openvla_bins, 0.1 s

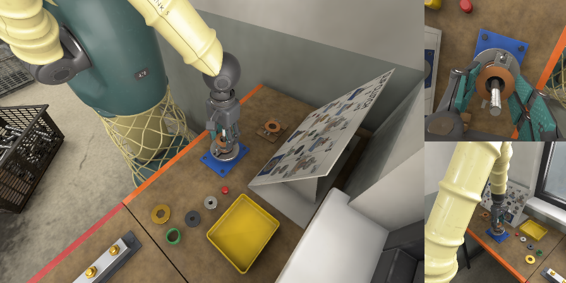R 38 -14 620, 7 61 79, -73 -50 46, 55. Base. Camera 588, -7 -61 -79

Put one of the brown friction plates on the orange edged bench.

128 126 127 128 128 128 112 128 128 128
